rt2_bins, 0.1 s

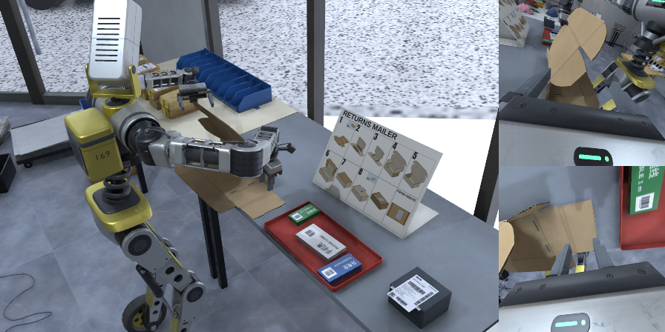R 405 -253 910, 0 16 -99, 1 -99 -16, 40. L 420 247 1005, -30 -93 -20, -95 29 8, 110. Base. Camera -350 -1436 1948, 42 71 -57, 83 -55 -7

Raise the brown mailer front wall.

0 126 129 127 127 127 124 162 126 127 127 132 131 132 0 128 128 128
